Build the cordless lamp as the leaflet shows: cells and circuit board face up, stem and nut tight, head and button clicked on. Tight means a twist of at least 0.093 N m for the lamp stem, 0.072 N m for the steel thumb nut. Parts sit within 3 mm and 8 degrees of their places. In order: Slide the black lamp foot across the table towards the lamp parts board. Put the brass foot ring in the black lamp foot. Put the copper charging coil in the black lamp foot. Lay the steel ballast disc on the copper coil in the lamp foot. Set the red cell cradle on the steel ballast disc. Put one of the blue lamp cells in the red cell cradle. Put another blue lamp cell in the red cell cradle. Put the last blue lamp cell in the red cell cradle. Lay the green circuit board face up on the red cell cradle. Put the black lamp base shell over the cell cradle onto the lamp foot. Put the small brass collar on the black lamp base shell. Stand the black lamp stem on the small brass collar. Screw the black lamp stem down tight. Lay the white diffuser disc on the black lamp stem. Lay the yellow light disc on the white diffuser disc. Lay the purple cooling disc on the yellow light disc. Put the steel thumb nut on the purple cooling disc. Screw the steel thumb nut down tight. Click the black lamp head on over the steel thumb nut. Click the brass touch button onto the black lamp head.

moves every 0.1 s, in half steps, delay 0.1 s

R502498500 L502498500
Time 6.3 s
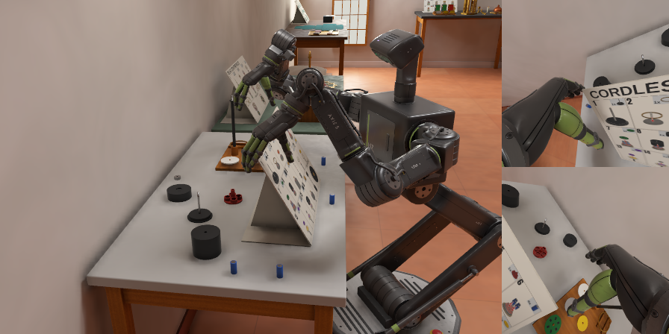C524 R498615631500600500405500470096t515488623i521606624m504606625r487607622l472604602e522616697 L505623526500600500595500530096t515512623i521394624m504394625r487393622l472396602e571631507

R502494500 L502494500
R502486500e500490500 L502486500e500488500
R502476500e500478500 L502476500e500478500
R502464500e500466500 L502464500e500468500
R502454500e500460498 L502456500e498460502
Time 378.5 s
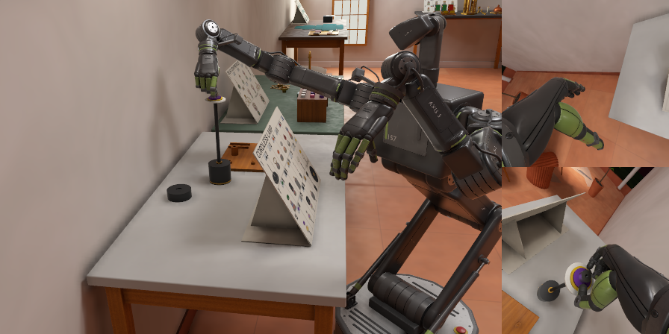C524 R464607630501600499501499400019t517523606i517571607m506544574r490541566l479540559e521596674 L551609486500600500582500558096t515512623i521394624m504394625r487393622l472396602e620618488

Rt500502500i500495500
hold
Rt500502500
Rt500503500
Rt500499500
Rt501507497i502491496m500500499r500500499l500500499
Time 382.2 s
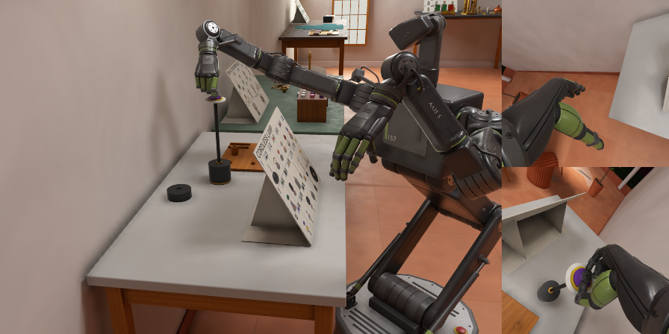C524 R464608630501600499501499400013t518527607i518566608m506543574r490540566l478539559e521596675 L551609486500600500582500558096t515512623i521394624m504394625r487393622l472396602e620618488

R502498499t500503500i500500499
Rt500503500
Rt500503498i501495498r500500499
Rt501512494i503485494m500500497r500500497l501500498
Rt502520489i504478488
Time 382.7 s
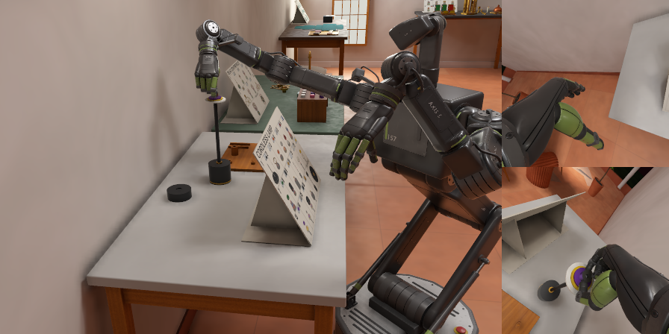C524 R464608631501600500501500400010t518529607i518565607m506543574r490540566l478539559e521596675 L551609486500600500582500558096t515512623i521394624m504394625r487393622l472396602e620618488

Ri504480489m500500497r500500497l501500497
R503498500500502500500t503517492i502483491m500500497r500500497
R501500502500524500500t503513494i501487494m500500497r500500497l501500498e510504528
R501502502500550500500t503508496i500492496m500500497r500500497l500500498
R503504503500574500500t503505497i498494497m500500497r500500497l500500498
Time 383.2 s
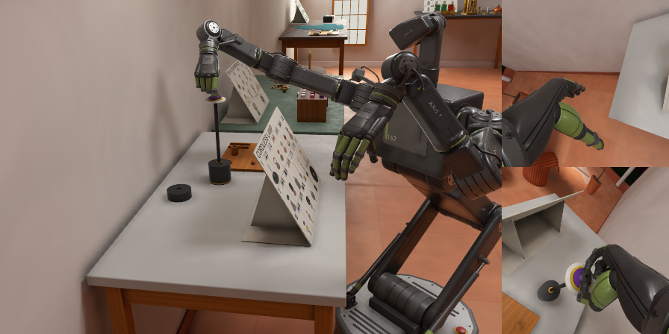C524 R464608630501600500494500400008t516530607i521562608m506543569r490540561l479540556e522596677 L551609486500600500582500558096t515512623i521394624m504394625r487393622l472396602e620618488

R503506503500590500500m500500497l500500498
R503506503500598500500t502505498m500500497r500501497l500501498
R504504502500600500500m500500497l500501498
R504504502500600500500t502507497i502490496m500501498l500501498e511496517
R506504501500600500500r499501499
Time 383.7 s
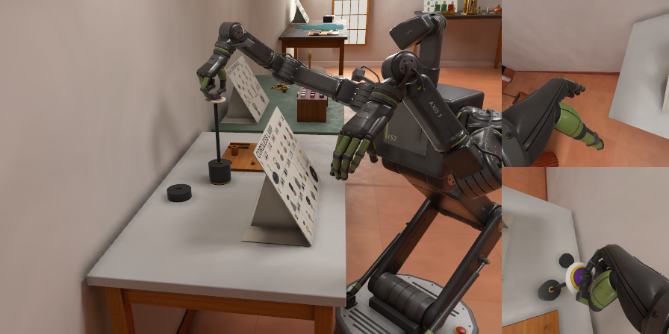C524 R464608631500600499424500435009t517530606i518564608m506544564r490541557l479540552e528601690 L551609486500600500582500558096t515512623i521394624m504394625r487393622l472396602e620618488

R506504501502600499500m500501499l500501499
R504504499503598500500t501508497r499501499e488474466
R504504499503584500500r500502499
R504502499501566502500t501506497i501492497r500501500
R503498500500540500500t501502499i500497499
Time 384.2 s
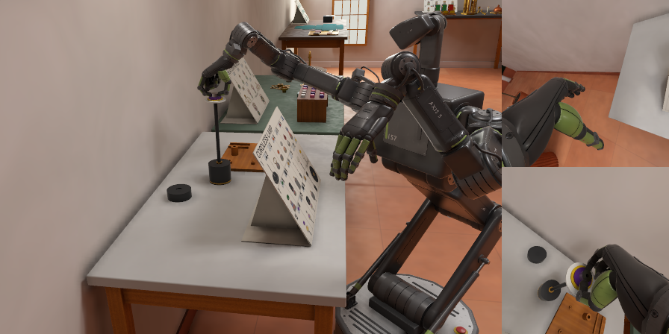C524 R465608631500600499401500515009t517530606i518563607m506545563r490542556l478542551e526595685 L551609486500600500582500558096t515512623i521394624m504394625r487393622l472396602e620618488

R503496500502510499500t500499500i500501500r500499501
R501494502502462499500t500496501i500503500r500499500
R501494502500420500500t500494500i500505500e517520543
R501496502500400500500t499492500i499507500m500499505r500499502l500500503
R501498502498396501500t499495500m500499506r500499506l500499504
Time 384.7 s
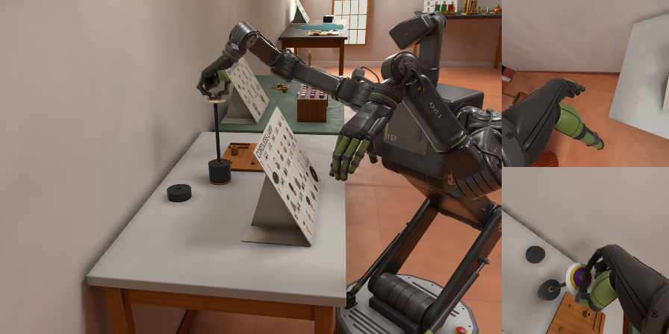C524 R465608631501600500400501504014t518527607i518567608m506545563r490542556l478542551e527596687 L551609486500600500582500558096t515512623i521394624m504394625r487393622l472396602e620618488

R500500500498396501500t499498500i499503500m500500506r500499506l501498506
R500498497498396501500m500500506l500499503
R502496496498396501500m500500505r500500502
R502496496498396501500m500500504r500500502l500500502e477488459
R502496496500398500500m500500502r500500502
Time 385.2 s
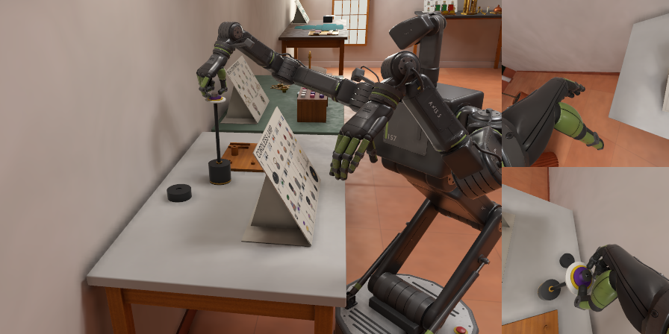C524 R464608631501600500439500420021t516522606i517572608m506544572r490540563l478540556e527600689 L551609486500600500582500558096t515512623i521394624m504394625r487393622l472396602e620618488

R502498496500404500500t501505500i501495500r500500503l501499503
R503498497498436501500
Ri501495500
R504496502t500502500i500495500
Ri500496500
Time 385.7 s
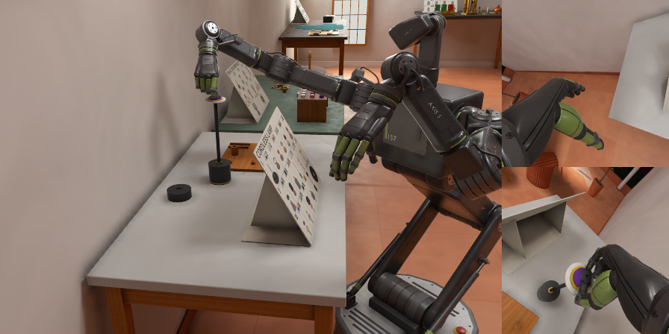C524 R464608630501600499501499400014t517526606i518567608m506544574r490540566l479539560e521596675 L551609486500600500582500558096t515512623i521394624m504394625r487393622l472396602e620618488

Rt500502500i500497500
Rt500503500i500500499
Rt500502500i500499500
Rt501507497i502491496m500500499r500500498l500500499
Rt502516492i504483491m500500497r500500497l500500497
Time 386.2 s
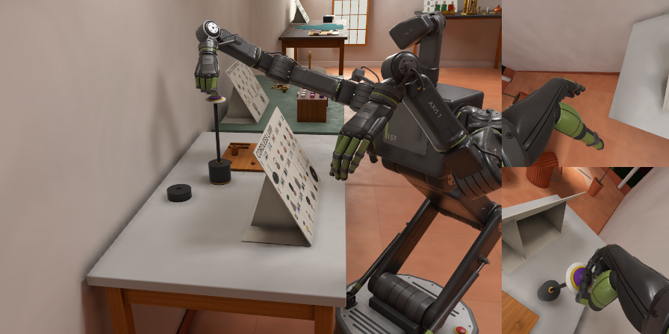C524 R464608631501600500501500400011t517529607i518565608m506544574r490540566l479539560e521596675 L551609486500600500582500558096t515512623i521394624m504394625r487393622l472396602e620618488

Rt502521489i504479487l501500497
Rt502518491i502481489m500500497r500500497
R506498501500510500500t503517492i498482490m500500497r500500497l501501497
R504500502500532500500t504515493i502484492m500500497
R503502503501558502500t501510495i502488494m500500497r500500497l500500498e521514558
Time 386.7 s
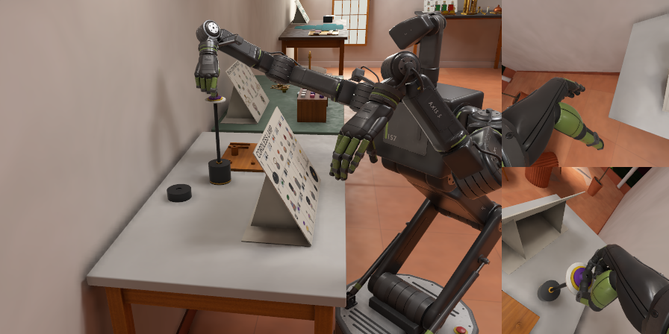C524 R464608630501600499498499400009t518530606i518563608m506544570r490540562l479539556e521596676 L551609486500600500582500558096t515512623i521394624m504394625r487393622l472396602e620618488

R503504503503582500500i500488494m500500497r500500497l500500498
R507506502500596500500m500500497l500500498
R507504502500600500500t501509496i501489495m500500497r500501497l500501498
R504504502500600500500
R503506500500600500500m500501498l500501499e509488508
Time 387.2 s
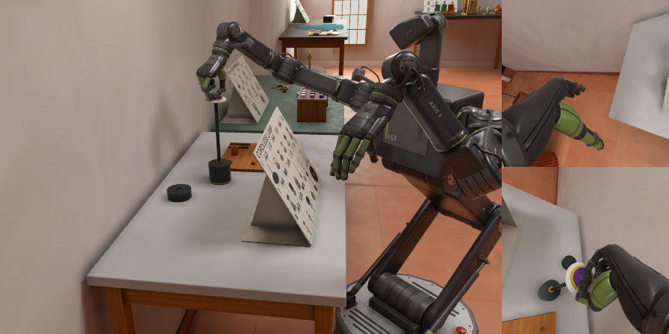C524 R465608631500600500426500433009t518530606i518564608m506544565r490541558l479540552e528600691 L551609486500600500582500558096t515512623i521394624m504394625r487393622l472396602e620618488

R504504502502600499500r499501499l500501499
R506504501502600499500
R504504499502592499500r500502499
R504504499503578500500
R504502499503556500500t500505498i501494498r500501500
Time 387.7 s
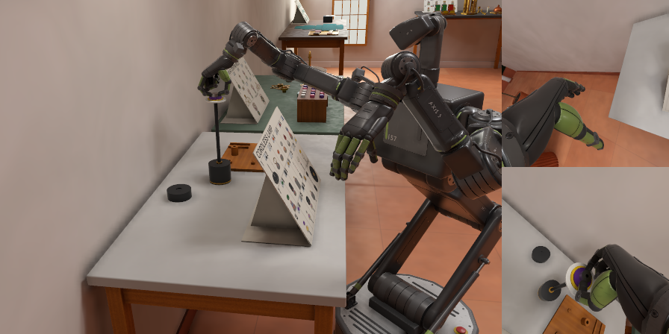C524 R465608631500600499400500507010t518530606i518564608m506545563r490542556l478542551e527596687 L551609486500600500582500558096t515512623i521394624m504394625r487393622l472396602e619618488

R506498501502530499500t500501500i500499500r500499500
R506494501502492499500t500498500i500502500
R503494500502444499500t500495500i500504500
R501496502500410500500t499492500i499507499m500499502r500499502l500499501e517524546
R501498502500398500500t499494500i499507499m500499506r500499504l500499504
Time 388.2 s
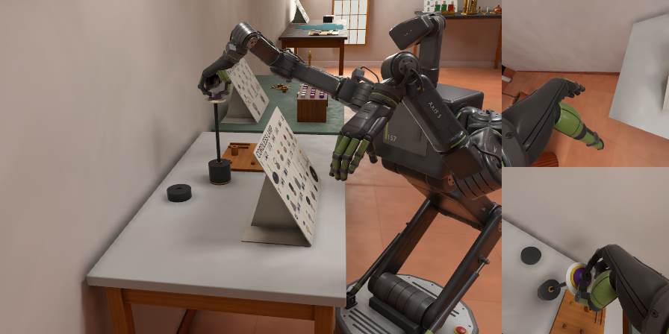C524 R465608631500600500401500515013t519528606i517566608m506545563r490542556l478542551e526595685 L551609486500600500582500558096t515512623i521394624m504394625r487393622l472396602e619618488

R500498500498394501500i499504500m500498507l500499503
R499500498498394501500t499500500i500501500m500499507r500499506l501499505
R499498498498396501500m500500505l500500503
R500496497500396500500i500499500r500500504l500500503e484492471
R502496496500398500500m500501502r500500502l500500502
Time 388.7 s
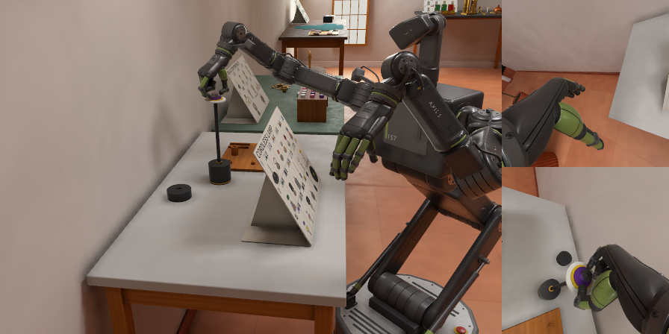C524 R464608631500600500431500428021t517522606i517572607m506543572r490540563l478540557e527600690 L551609486500600500582500558096t515512623i521394624m504394625r487393622l472396602e620618488

R502494496498400501500r500500502
R502496496498414501500t500505500i500495500l501499502
R503498497498452501500
R504498499i500495500
Ri501495500
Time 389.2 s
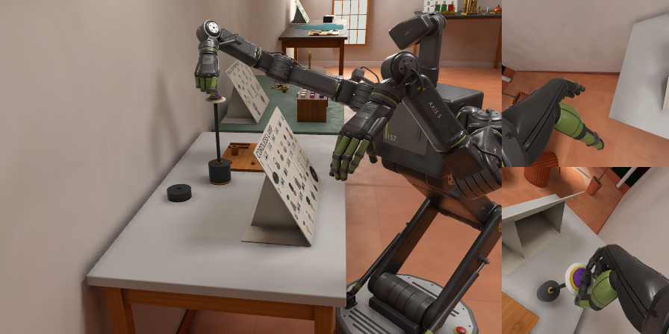C524 R464608630500600499501499400014t517526606i517567608m506544574r490540566l479539560e521596675 L551609486500600500582500558096t515512623i521394624m504394625r487393622l472396602e620618488

Rt500501500
Rt500502500
Rt501503500i499500500
Rt500501499i500498499
Rt501509496i502489495m500500498r500501498l500500498
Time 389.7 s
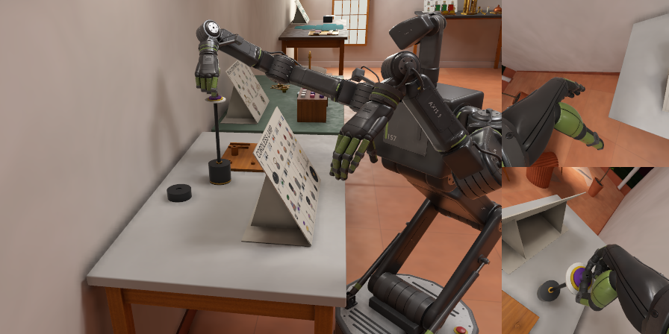C524 R464608630500600499501499400010t517529607i518564608m506544574r490540566l479539560e521596675 L551609486500600500582500558096t515512623i521394624m504394625r487393622l472396602e620618488

Rt502517492i504482490m500500497r500500497
R503498500500508500500t502518491i504482489m500500497l501500497
R503500500500532500500t502518492i504482491m500500497r500500497
R504504502500556500500t502516493i503484492m500500497r500500497l501501497
R505506503500580500500t502513494i503486493m500500497e526516567
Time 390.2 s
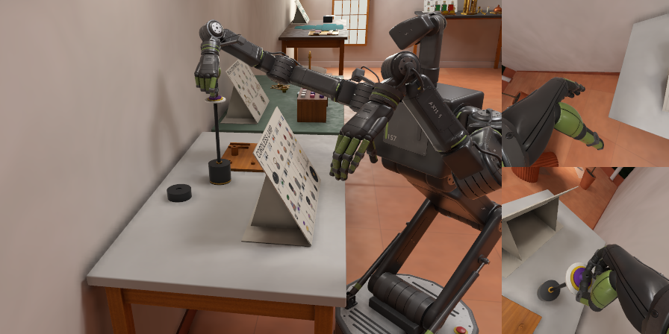C524 R464608631500600500485500401009t517530606i518563608m506544570r491540562l479539556e522597678 L551609486500600500582500558096t515512623i521394624m504394625r487393622l472396602e620618488

R505506503502594499500t501511495i502488494m500500497r500500497l500500498
R504506502500598500500t501509496i502490495m500500497l500500498
R504508502500600500500t501508497i502491496m500500497r499500497l500500498
R504508502500600500500t501507497m500500497r499501498l500501498
R504506502500600500500e501484494
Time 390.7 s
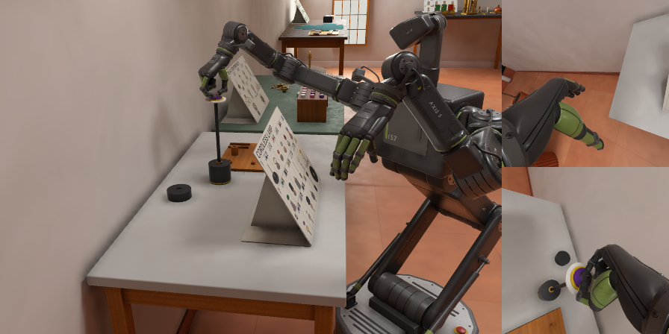C524 R465608631500600499411500454009t517530606i519563607m506544565r490540558l479540553e528600691 L551609486500600500582500558096t515512623i521394624m504394625r487393622l472396602e620618488

R506506501502600499500m500501498r500501499l500501499
R507504499502594499500r500501499l500501499
R504504499502580499500
R504502499502558499500t500504498i500494498e491478466
R504498502502532499500t500501500i500499500l500499500
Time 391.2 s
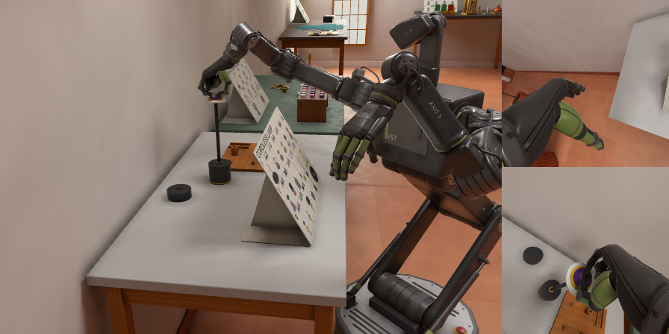C524 R465608631500600499403500524009t517530606i519563607m506545563r490541557l478542551e526595685 L551609486500600500582500558096t515512623i521394624m504394625r487393622l472396602e620618488

R504496502502498499500t500498500i500502500r500499501
R501494502500448500500t499496500i500504500
R501496502500412500500t499492501i499507500m500499502r500499502l501500502
R501498502500398500500i499507500m500499506r500499503l501499503
R500500500500396500500t500496500i499504500r500500506e510524528
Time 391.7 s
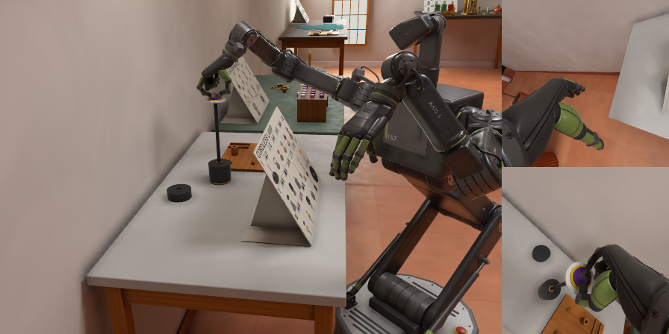C524 R465608631501600500401501489018t517524607i518569608m506544564r490540558l478540553e527596687 L551609486500600500582500558096t515512623i521394624m504394625r487393622l472396602e620618488

R499500498498396501500m500500506l500499505
R500498497498396501500m500500506r500500502
R500496497498396501500i499500500r500500502l500500504
R502494496498396501500m500500503r500500502e479484455
R502496496498396501500
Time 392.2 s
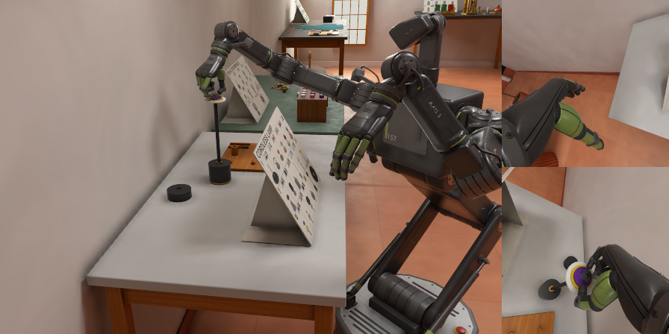C524 R464608631501600500452500412021t517522606i517572608m506544573r490540564l478539559e526600688 L551609486500600500582500558096t515512623i521394624m504394625r487393622l472396602e620618488

R503496497498412501500t501505500i501495500r500500502
R503498497498450501500
R503498500500484500500t500504500i500495500
Rt500502500i500495500
hold
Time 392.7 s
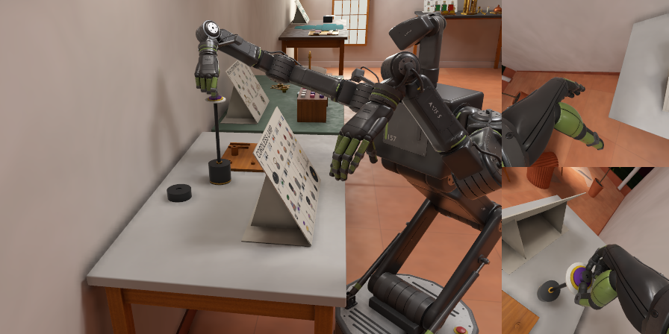C524 R464608631501600499501499400014t517527606i517567608m506544574r490540566l478539559e521596675 L551609486500600500582500558096t515512623i521394624m504394625r487393622l472396602e620618488

Rt500502500
Rt500503500i500500499
Rt500503500
Rt500505497i501492496m500500499r500500499
Rt501514493i503483492m500500497r500500497l501500498
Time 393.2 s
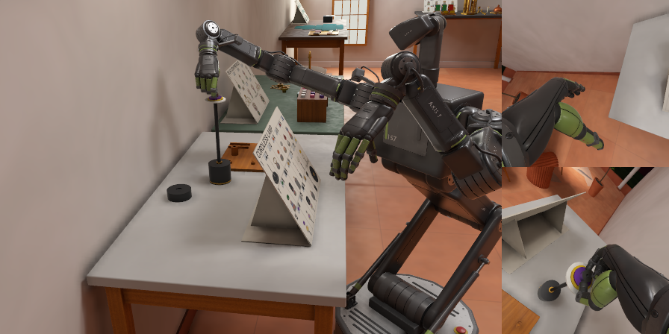C524 R464608631501600500501500400010t517530606i517565607m506544574r490540566l478539559e521595675 L551609486500600500582500558096t515512623i521394624m504394625r487393622l472396602e620618488

Rt503522488i505476486
Rt502521489i504479488m500500497r500500497l501500497
Rt502520490i504480489m500500497r500500497
Rt502516492i503483491m500500497r500500497l501500498
Rt501511495i501487494m500500497r500500497l500500498
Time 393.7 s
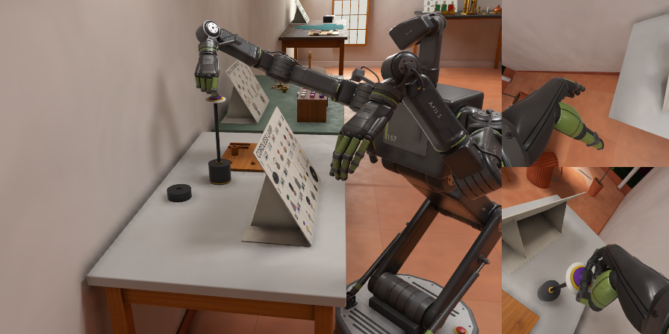C524 R464608631501600499501499400009t517530607i519564608m506544569r490540562l479539556e521595675 L551609486500600500582500558096t515512623i521394624m504394625r487393622l472396602e620618488

R503500500501520502500t501506497i500492497m500500497r500500497l500500498
R503502500501544502500t502504498i501494498m500500497l500500498
R505504503500570500500t501505497m500500497r500501497l500501498
R505504503500588500500i501493497m500500497l500501498
R504504502500598500500t501506497i501492496m500501498l500501498e529510554
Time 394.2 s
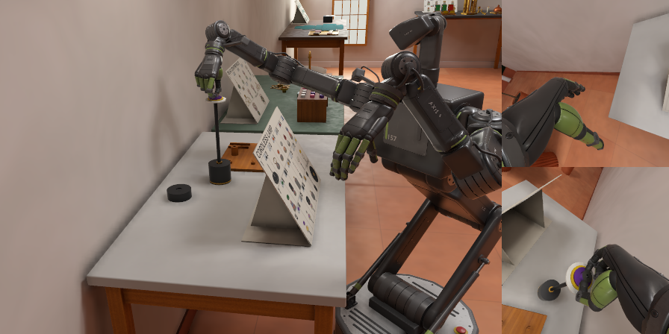C524 R464608631500600500464500407009t518530606i518564608m506544564r491540558l479540553e524598684 L551609486500600500582500558096t515512623i521394624m504394625r487393622l472396602e620618488

R504502502500600500500t501507497i502491496r499501499
R504502502500600500500t501508497i502489496l500501499
R504502502500600500500t501510496i502488495r499502499
R506504501500600500500
R506504501500600500500e489474470
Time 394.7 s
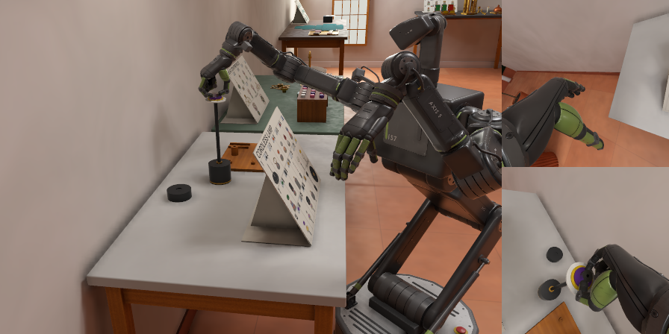C524 R465608631500600499404500471009t518530606i518564608m506545563r490542556l478542551e528599691 L551609486500600500582500558096t515512623i521394624m504394625r487393622l472396602e620618488

R504502499501586502500t501509496r500501500
R503502500501570502500t501508497i502490496
R504500502500546500500t500503499i501496499
R504494502t500499500i500501500r500499500
R501494502502472499500t499497500i499503500
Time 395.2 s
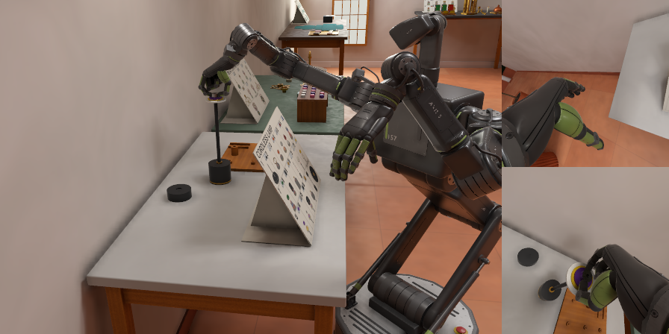C524 R465608631500600499405500532010t518530606i518564608m506545563r490543556l478542551e525593683 L551609486500600500582500558096t515512623i521394624m504394625r487393622l472396602e620618488

R501494502503426500500t499495501i499504500e516518539
R501496502500402500500t499492501i499506499m500499504r500499502l500499503
R503498500498396501500t499495500m500498507r500499506
R499500498498396501500m500498507r500499505l501498506
R499498498498396501500i500501500m500500506
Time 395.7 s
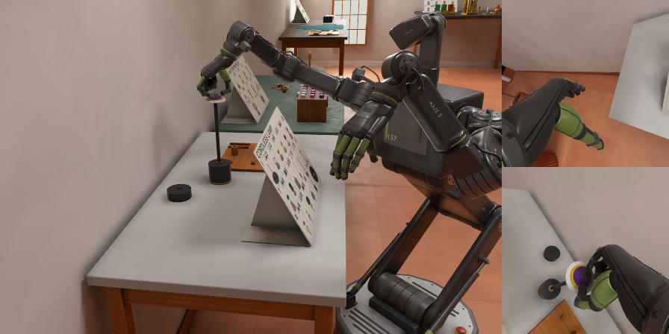C524 R465608632501600500408501461020t517522606i517571607m506543568r490541560l478541554e528598690 L551609486500600500582500558096t515512623i521394624m504394625r487393622l472396602e620618488

R500496497498394501500m500501504r500500502l500500503e491496486
R502496496498396501500m500501503r500500502l500500502
R502494496498396501500r500500502l500500502
R502498496500398500500t500503500i500497500m500500501r500500503l501499502
R502498496498430501500t501505500i501495500
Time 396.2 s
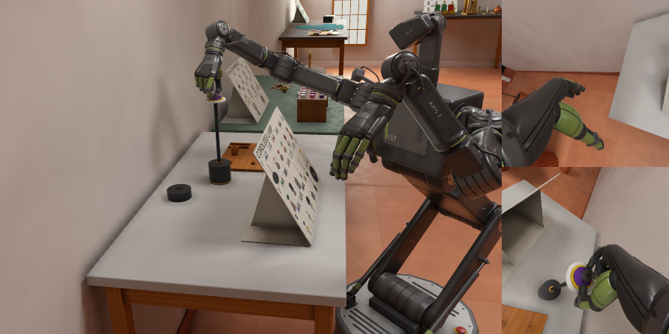C524 R464608631501600500479500402021t516522606i517572607m506544574r490541564l478539559e525598684 L551609486500600500582500558096t515512623i521394624m504394625r487393622l472396602e620618488

hold
Ri501495500
R505496503501500502500i500496500
Rt500501500i500496500
Rt500502500i499500500
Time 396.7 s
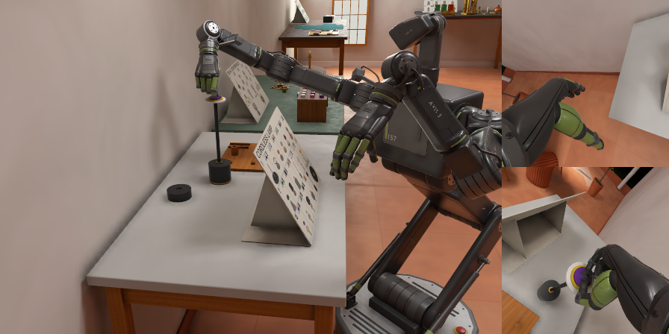C524 R464608631500600499501499400012t517528606i518565608m506543574r490540566l479539560e521595676 L551609486500600500582500558096t515512623i521394624m504394625r487393622l472396602e620618488

Rt500504500i500501500
Rt500503498i501496498
Rt501512495i502487494m500500497r500500498l500501498
R504498499500502500500t502519490i504480489r500500497l501500497
R504498499500520500500m500500497l501500497
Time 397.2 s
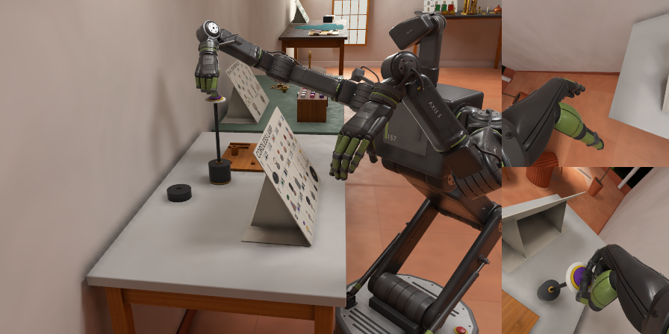C524 R464608631500600500501500400009t517530606i518564607m507543572r490541565l479539559e521595676 L551609486500600500582500558096t515512623i521394624m504394625r487393622l472396602e620618488

R504500502500544500500t502519491m500500497r500500497l501500497
R503502503500568500500t502517492i504482491m500500497r500500497
R505504503502588499500t501515493i503484492m500500497l500500498e528518562
R505506503500598500500t501513494i503485493m500500497r500500497l500500498
R504506502500600500500t501511495i503486494m500500497l500500498
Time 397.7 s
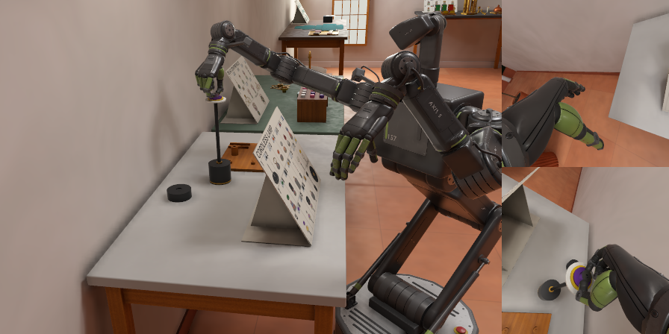C524 R464608631500600500448500415008t518531606i518564608m507544568r490540560l479539555e526599687 L551609486500600500582500558096t515512623i521394624m504394625r487393622l472396602e620618488

R504506502500598500500t500510495i502487494m500500497r500501497l500501498e511498517
R503506500502600499500t500509496i502488495m500500497l500501498
R506506501502600499500t500509496i501489495m500501498
R506506501502598499500t500508497i502490496r499501499l500501499e490472469
R506506501502586499500m500501499
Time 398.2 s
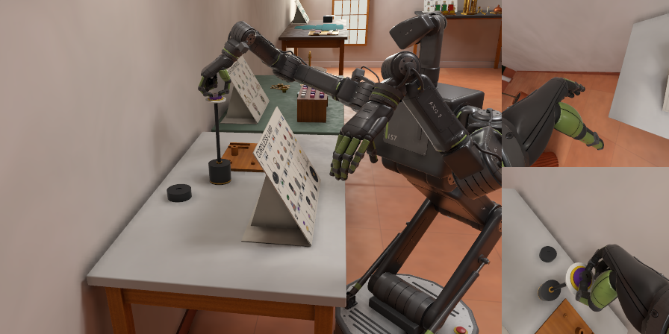C524 R465608631500600499401500489009t518530606i518564608m507544563r490541557l479540552e528598690 L551609486500600500582500558096t515512623i521394624m504394625r487393622l472396602e620618488

R504504499502570499500t500506498i502492497r500501499
R504502499502546499500t500503499i500496499
R504498499t500499500i499501500m500499501r501499500l500499500
R503496500502472499500t500497500i499503500
R501496502502426499500t500495501i500505500
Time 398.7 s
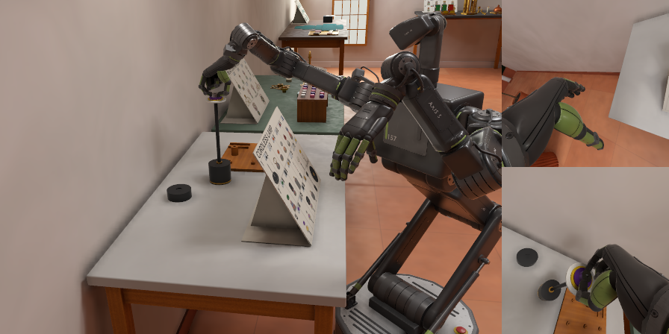C524 R465608631500600500405500530010t518530606i518565608m507544563r491541556l478541551e526592683 L551609486500600500582500558096t515512623i521394624m504394625r487393622l472396602e619618488

R503496503500402500500t499493501i499507499m500500504r500499502l500500502e518528547
R501498502498398501500t499495500i499506500m500500506r499499506l501499505
R500498500498396501500i499503500m500500506r499499505l501499504
R499498498500396500500m500500506
R500498497500396500500m500500505r500500502l500500502
